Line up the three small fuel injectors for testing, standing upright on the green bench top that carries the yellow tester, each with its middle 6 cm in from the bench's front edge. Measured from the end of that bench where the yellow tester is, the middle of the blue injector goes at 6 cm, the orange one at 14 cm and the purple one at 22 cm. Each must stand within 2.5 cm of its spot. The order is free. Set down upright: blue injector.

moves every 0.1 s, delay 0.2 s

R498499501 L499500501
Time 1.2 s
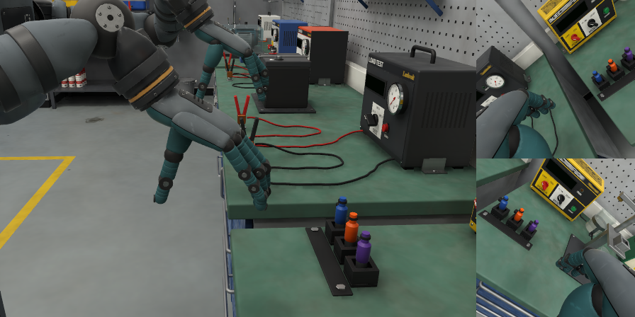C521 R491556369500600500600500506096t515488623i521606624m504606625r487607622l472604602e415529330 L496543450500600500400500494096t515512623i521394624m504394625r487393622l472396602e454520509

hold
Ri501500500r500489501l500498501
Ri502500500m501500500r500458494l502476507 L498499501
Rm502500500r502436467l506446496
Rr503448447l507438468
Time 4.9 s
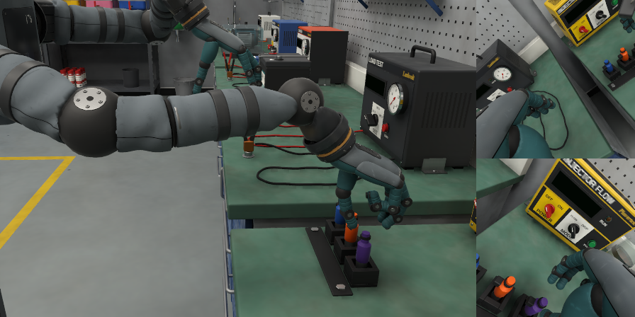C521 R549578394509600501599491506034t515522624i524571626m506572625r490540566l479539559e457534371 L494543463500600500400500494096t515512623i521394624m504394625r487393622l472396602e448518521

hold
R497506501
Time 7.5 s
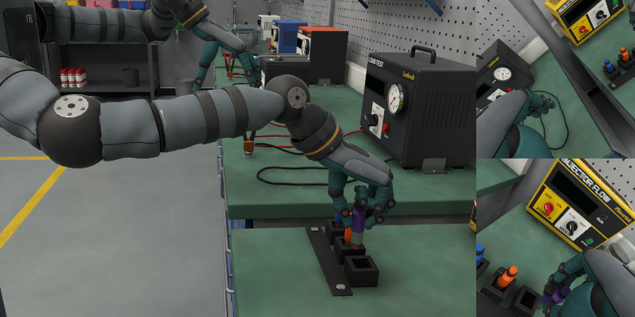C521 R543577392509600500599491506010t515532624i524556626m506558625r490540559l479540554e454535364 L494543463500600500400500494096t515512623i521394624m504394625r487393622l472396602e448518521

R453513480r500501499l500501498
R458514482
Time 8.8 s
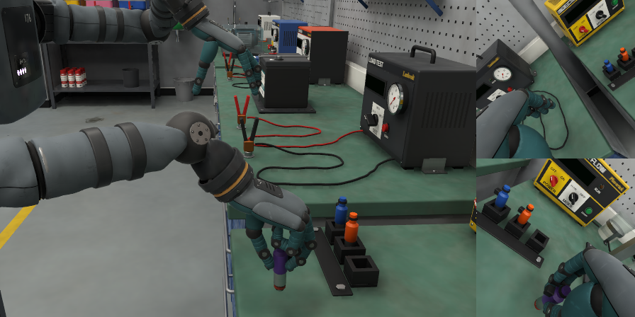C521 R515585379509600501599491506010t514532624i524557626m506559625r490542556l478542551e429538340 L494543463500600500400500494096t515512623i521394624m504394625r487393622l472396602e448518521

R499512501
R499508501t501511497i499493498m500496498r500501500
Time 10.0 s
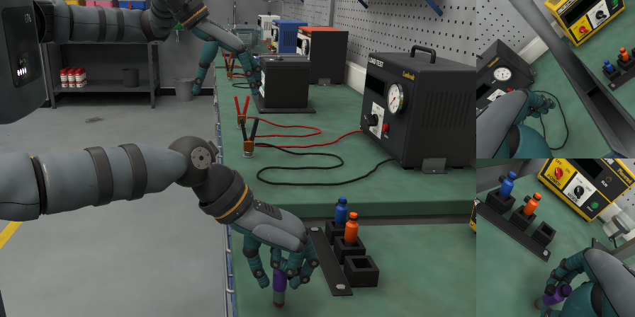C521 R515593379509600501599491506030t514523624i523569626m506569625r490540558l478541552e429540341 L494543463500600500400500494096t515512623i521394624m504394625r487393622l472396602e448518521

Rr500500502
Rr500500502l500500503
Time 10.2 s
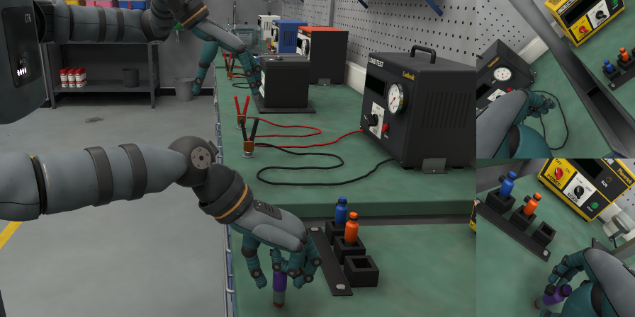C521 R515593379509600501599491506035t515522624i523572625m506572625r490540561l478540554e429540341 L494543463500600500400500494096t515512623i521394624m504394625r487393622l472396602e448518521

Rr500500502l500500502
Rr500500502
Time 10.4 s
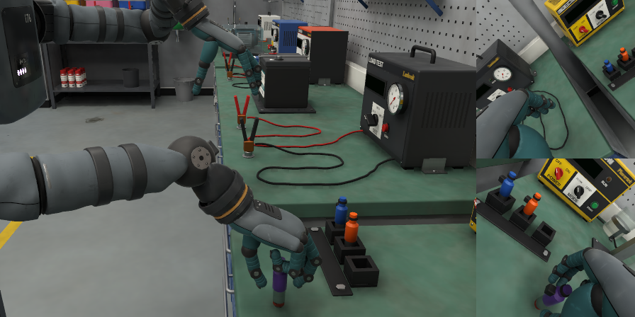C521 R515593379509600501599491506036t515521624i523572625m507572625r490540563l479539558e429540341 L494543463500600500400500494096t515512623i521394624m504394625r487393622l472396602e448518521

Rr500500502
hold
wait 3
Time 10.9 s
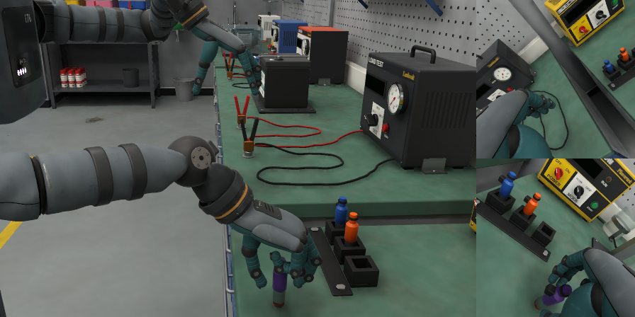C521 R515593379509600501599491506036t515521624i523572625m507572625r490540566l478539559e429540341 L494543463500600500400500494096t515512623i521394624m504394625r487393622l472396602e448518521

R499499502
hold
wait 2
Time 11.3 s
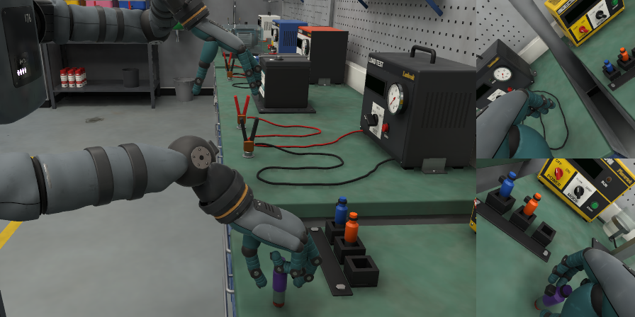C521 R515593379509600501599491506036t515521624i523572625m507572625r490540566l478539559e429540341 L494543463500600500400500494096t515512623i521394624m504394625r487393622l472396602e448518521

R499491501
R499481501
R499469500
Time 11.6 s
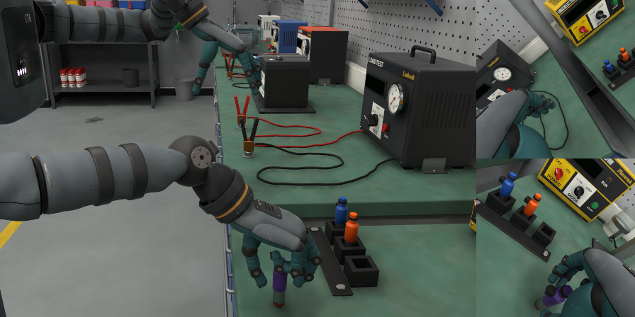C521 R515593379509600501599491506036t515521624i523572625m507572625r490540566l478539559e429541341 L494543463500600500400500494096t515512623i521394624m504394625r487393622l472396602e448518521

R500462502
R509466511
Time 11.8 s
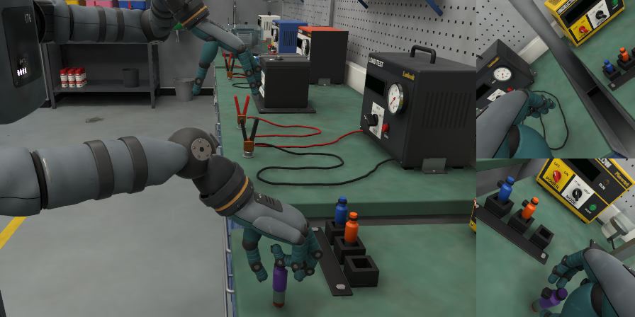C521 R515589379509600501599491506036t515521624i523572625m507572625r490540566l478539559e429539340 L494543463500600500400500494096t515512623i521394624m504394625r487393622l472396602e448518521

R520476521
R531488531
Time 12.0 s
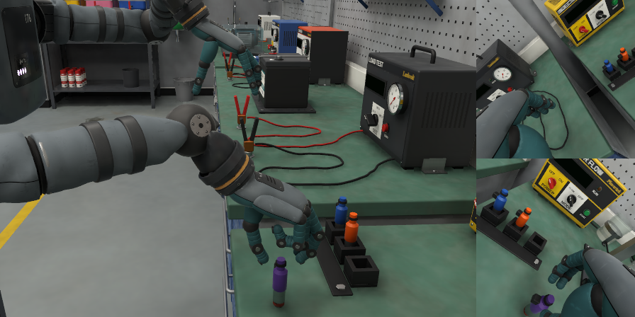C521 R515583379509600501599491506036t515521624i523572625m507572625r490540566l478539559e430536339 L494543463500600500400500494096t515512623i521394624m504394625r487393622l472396602e448518521

R537497536
R539501539
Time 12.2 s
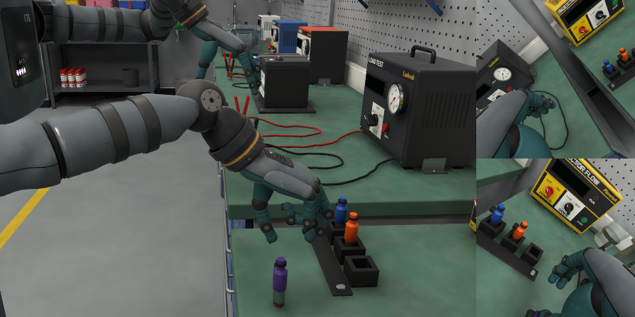C521 R520575383509600501599491506036t515521624i523572625m507572625r490540566l478539559e435536343 L493543463500600500400500494096t515512623i521394624m504394625r487393622l472396602e448518521

R538501538
R535502535
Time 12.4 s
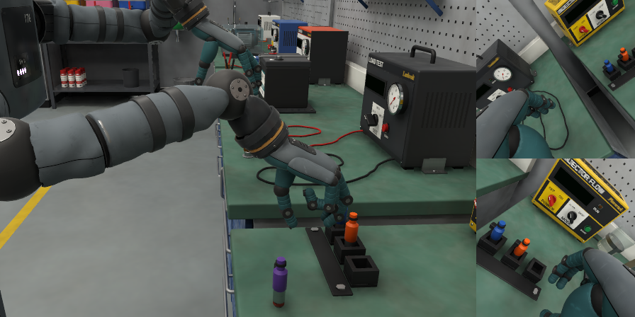C521 R528575391508600501599492506036t515521624i523572625m507572625r490540566l478539559e444537352 L494543463500600500400500494096t515512623i521394624m504394625r487393622l472396602e448518521

R530502530
R520505521
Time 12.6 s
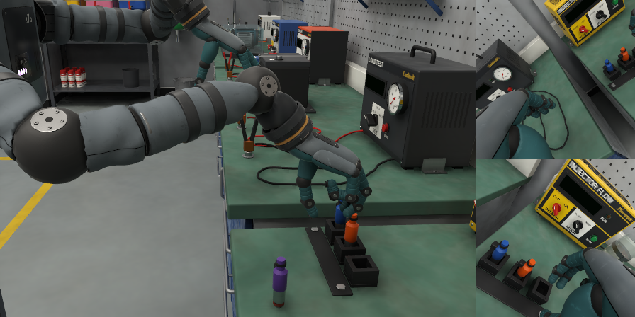C521 R537575399508600501599492507036t515521624i523572625m507572625r490540566l478539559e451537362 L494543463500600500400500494096t515512623i521394624m504394625r487393622l472396602e448518521

R511506512
R504505505
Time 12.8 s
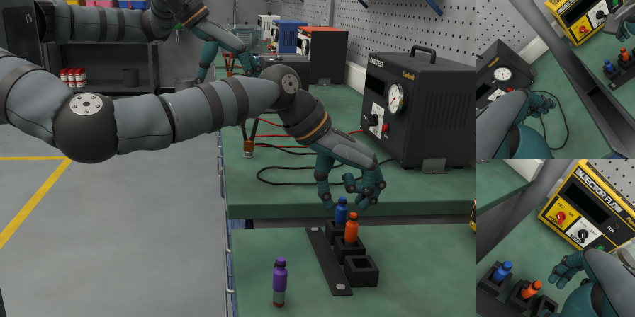C521 R544576406508600501599492507036t515521624i523572625m507572625r490540566l478539559e457535372 L494543463500600500400500494096t515512623i521394624m504394625r487393622l472396602e448518521

hold
R498500499
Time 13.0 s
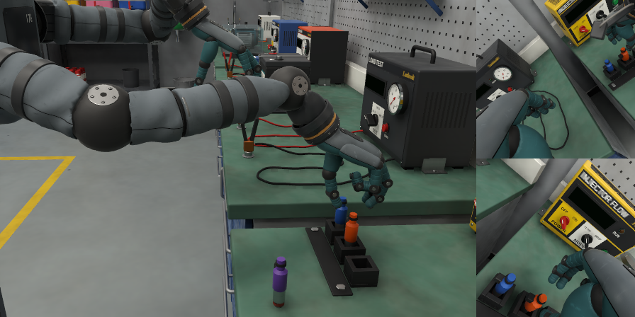C521 R547577409508600501599492507036t515521624i523572625m507572625r490540566l478539559e458534377 L494543463500600500400500494096t515512623i521394624m504394625r487393622l472396602e448518521

hold
hold
